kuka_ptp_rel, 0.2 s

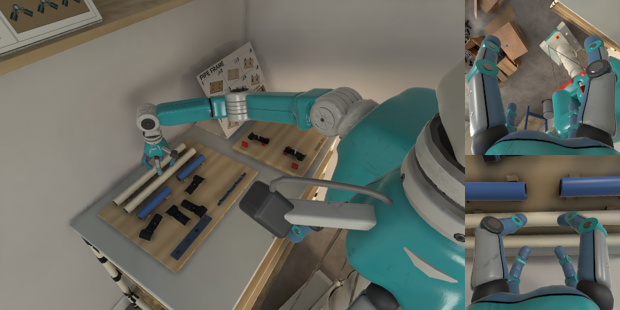R joints 4 68 6 62 66 -88 3, 310 -723 890, 0 0 -100, 87 -49 -1, 58, tips 0 -36 123, 35 0 123, 0 35 123, -35 0 123. L joints 132 18 -77 41 -56 115 -31, 419 -17 1392, 0 0 -100, 0 -100 0, 126, tips 0 73 123, 73 0 123, 0 -73 123, -73 0 123. Torso joints 523. Base. Camera 547 -26 1616, -45 -55 -70, -78 63 0

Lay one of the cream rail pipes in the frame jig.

R: PTP_REL {A1 1.15, A2 -0.49, A3 -0.86, A4 -1.19, A5 -0.71, A6 0.58, A7 -1.37}
R: GRIP(59.2)
L: PTP_REL {A1 -0.06, A2 -0.06, A3 -0.05, A4 -0.22, A5 -0.06, A6 0.03, A7 -0.20}
